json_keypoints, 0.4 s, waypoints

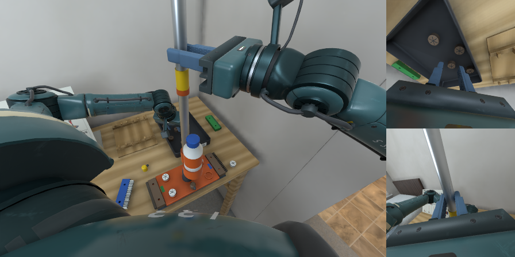R 331 212 458, 4 100 -3, 100 -4 0, 21. L 479 373 60, 35 9 -93, -29 96 -1, 36. Base. Head 32 46. Camera 98 42 566, 59 37 -72, 52 -85 0
{"right": {"points": [325.9, 91.7, 462.3, 310.3, 212.3, 458.4, 350.8, 210.8, 458.4]}, "left": {"points": [437.5, 361.4, 171.5, 471.5, 399.1, 59.3, 487.4, 345.9, 59.9]}, "base": [0.0, 0.0, 0.000], "head": [0.551, 0.798]}

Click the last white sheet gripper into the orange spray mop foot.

{"right": {"points": [326.2, 92.1, 460.9, 321.6, 212.3, 456.4, 341.6, 211.4, 456.4]}, "left": {"points": [461.0, 283.6, 196.1, 464.8, 306.5, 74.5, 492.2, 252.9, 80.3]}, "base": [-0.5, -0.3, 0.000]}
